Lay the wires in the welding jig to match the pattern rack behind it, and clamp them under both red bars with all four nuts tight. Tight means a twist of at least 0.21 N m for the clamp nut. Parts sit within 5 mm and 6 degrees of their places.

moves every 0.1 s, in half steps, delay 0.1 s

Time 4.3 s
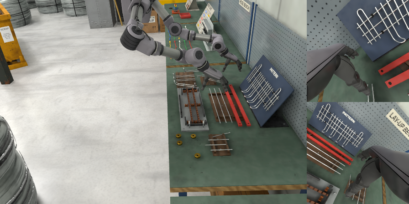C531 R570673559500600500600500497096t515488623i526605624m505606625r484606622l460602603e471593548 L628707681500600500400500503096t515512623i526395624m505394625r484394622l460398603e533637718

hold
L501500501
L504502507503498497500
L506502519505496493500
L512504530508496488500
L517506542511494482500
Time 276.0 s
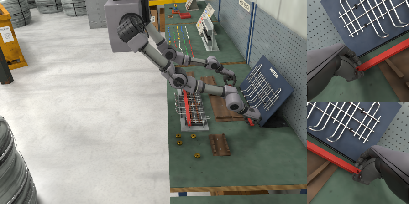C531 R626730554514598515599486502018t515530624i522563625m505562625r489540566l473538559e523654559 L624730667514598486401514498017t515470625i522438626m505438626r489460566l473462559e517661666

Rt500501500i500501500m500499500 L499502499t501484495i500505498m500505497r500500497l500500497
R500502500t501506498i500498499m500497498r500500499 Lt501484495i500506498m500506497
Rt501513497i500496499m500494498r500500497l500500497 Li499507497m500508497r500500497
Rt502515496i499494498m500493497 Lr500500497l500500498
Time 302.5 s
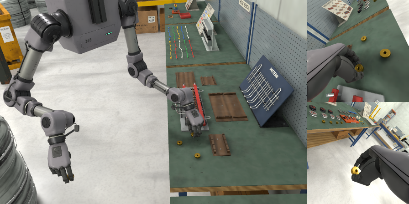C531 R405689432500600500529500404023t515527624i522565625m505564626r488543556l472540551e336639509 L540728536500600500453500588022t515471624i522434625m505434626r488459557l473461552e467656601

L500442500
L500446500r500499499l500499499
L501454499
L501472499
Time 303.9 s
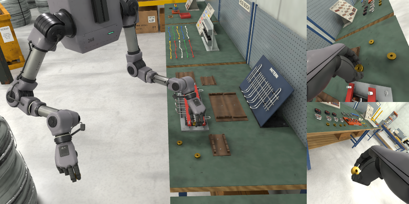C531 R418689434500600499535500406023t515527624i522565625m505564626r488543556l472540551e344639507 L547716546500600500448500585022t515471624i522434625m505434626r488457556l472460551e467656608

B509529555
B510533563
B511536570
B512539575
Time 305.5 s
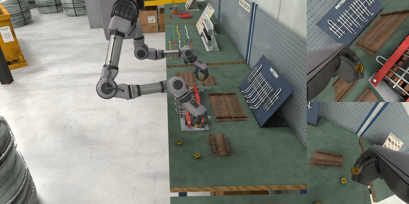C531 R542689504500600499586500449023t515527624i522565625m505564626r488543556l472540551e439639514 L572715672500600500406500533022t516471624i522434625m505434625r488457556l472460551e471656670

Lt500486496
hold
Rt500514496
hold
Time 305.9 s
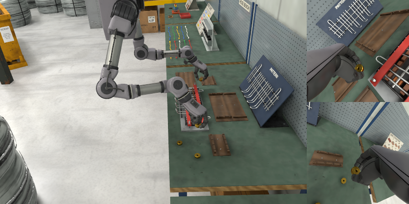C531 R542689504500600499586500449023t515527624i522565625m505564626r488543556l472540551e438639514 L572715671500600500406500534022t515471624i522434625m505434625r488457556l472460551e471656670

hold
R503504509500486500500 L500496500
R505508517500472500500 L500494500
R508512526500456500500 L497494503500498500500
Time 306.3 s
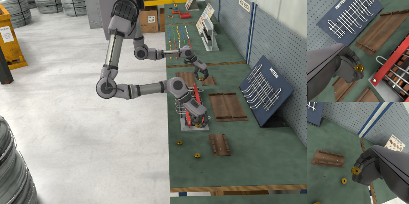C531 R542690506500600499591500458023t514527624i522565625m505564626r488543556l472540551e438639514 L572715672500600500406500534022t515471624i522434625m505434625r488457556l472460551e471656670

R511516533500444500500t503515496i500492498m500494497 L495496507500494500500
R514518539500432500500 L493498510500492500500
R515520543501424499500 L492500512500492500500
R515522543501422499500 L491500511500492500500
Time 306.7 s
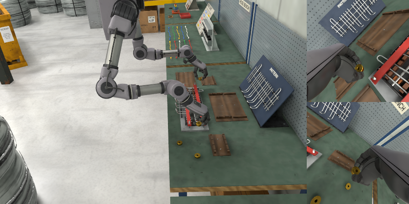C531 R545694514500600499600500504023t515527624i522565625m505564625r488543556l472540551e440637511 L570714673500600500404500529022t515471624i522434625m505434625r488457556l472460551e469656671

R515522546503422500500 L491498511500490500500
R517520547501422501500 L490498510500488500500
R517520545500422500500 L488500505500488500500
R517522547503420500500 L486500502500486500500
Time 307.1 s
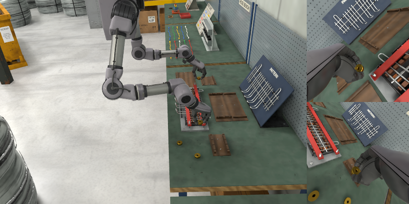C531 R548699523500600499582500557023t515527624i522565625m505564625r488543556l472540551e449640511 L568714675500600500402500521022t515471624i522434625m505434625r488457556l472460551e466656670

R517522547503420500500 L487500501500486500500
R517520547501420501500 L487500498500486500500
R517520547501420501500 L486500494500486500500
R517520547501422501500 L488500490500486500500
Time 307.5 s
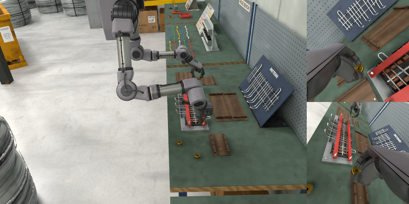C531 R551704533501600500536500593023t515527624i522565625m505564625r488543556l472540551e466647520 L565714675500600500401500510022t515471624i522434625m505434625r488457556l472460551e462656667

R515520546500420500500 L488500487500488500500
R517522547500420500500 L488500487500490500500
R517522547499420501500 L491500487500490500500
R515520549499422501500 L493500487500492500500
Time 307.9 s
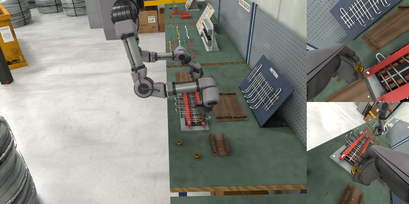C531 R554709543501600501480500598023t515527624i522565625m505564625r488543556l472540551e485650536 L563714672500600500400500502022t515471624i522434625m505434625r488457556l472460551e460656662

R515520549499420501500 L492502488500494500500
R514518544497426503500 L493504493500496500500
R514516539497436503500 L497506497
R510518529499452501500 L500508497499498501500
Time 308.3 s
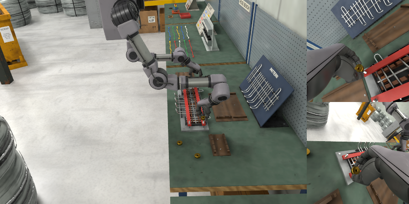C531 R557714552501600501433500574023t515527624i522565625m505564625r488543556l472540551e501647553 L562715670500600500400500499022t515471624i522434625m505434625r488457556l472460551e458655659

R506518519499470501500 L501508499
R501512507499486501500 L499504499500500500500
hold
hold
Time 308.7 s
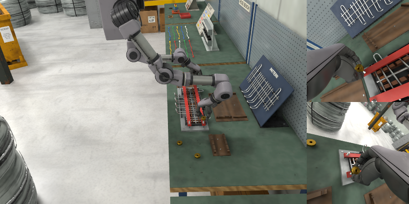C531 R558716554500600500423500564023t515527624i522565625m505564625r488543556l472540551e505645557 L561716670500600500400500498022t515471624i522434625m505434625r488457556l472460551e459655659

hold
Rm500495499 L501502501
R500504503 L500506500
R500508503 L500508500
